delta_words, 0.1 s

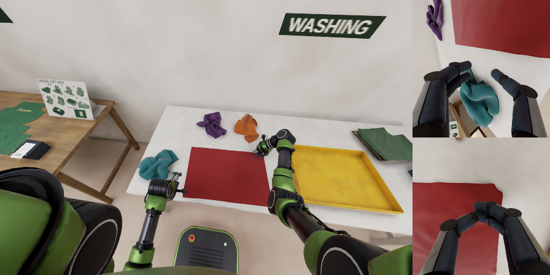R 348 810 488, 2 99 15, 100 -2 -1, 0, tips 0 3 138, 12 -3 140, -12 -2 140. L -162 781 307, 14 67 73, -12 74 -66, 35, tips 0 26 145, 12 -25 146, -12 -25 146. Base. Head 8 52. Camera 862, 0 79 61, 100 0 0

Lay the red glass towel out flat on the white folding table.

R down 1 away 1 tipnear 1 cw 11 tipleft 1 open 22t500479507i500520507m500519506 L right 0t500500500i500500500m500499500 B500500500
